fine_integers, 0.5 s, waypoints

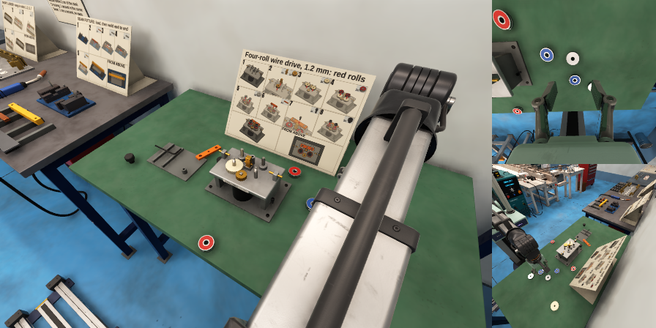R 707 -49 154, 0 0 -100, 0 -100 0, 60. Base. Camera 343 -3 546, 58 37 -72, 52 -85 -2
70671,-4887,15392,31414,-64,-14,6019,0,0,0

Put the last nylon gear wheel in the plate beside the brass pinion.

87192,-13620,5017,31410,-69,-17,6010,-3,-10,0
